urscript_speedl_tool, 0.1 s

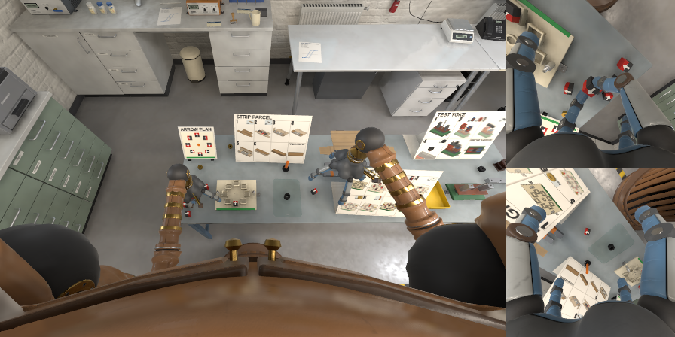R 363 809 365, 0 100 0, -100 0 0, 195, tips 0 -110 179, 109 0 179, 0 109 179, -109 0 179. L -292 1003 345, 0 100 1, -16 1 -99, 18, tips 0 19 178, 120 0 175, 0 -19 178, -128 0 172. Base. Head 0 63. Camera 1106, 0 89 45, 100 0 0

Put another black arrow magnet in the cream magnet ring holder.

speedl(in_tool([0.000, 0.000, 0.000, 0.00, 0.00, 0.00]), a=5) # right
rq_move(0) # right
set_thumb([0.000, 0.000, 0.000]) # right
set_index([0.000, 0.000, 0.000]) # right
set_middle([0.000, 0.000, 0.000]) # right
set_ring([0.000, 0.000, 0.000]) # right
speedl(in_tool([0.137, -0.106, -0.007, 0.01, -0.04, -0.07]), a=5) # left
rq_move(251) # left
set_thumb([0.000, 0.000, 0.000]) # left
set_index([-0.023, 0.000, 0.004]) # left
set_middle([0.000, 0.000, 0.000]) # left
set_ring([0.000, 0.000, 0.000]) # left
set_base([0.000, 0.000, 0.00])
set_head([0.00, 0.00])
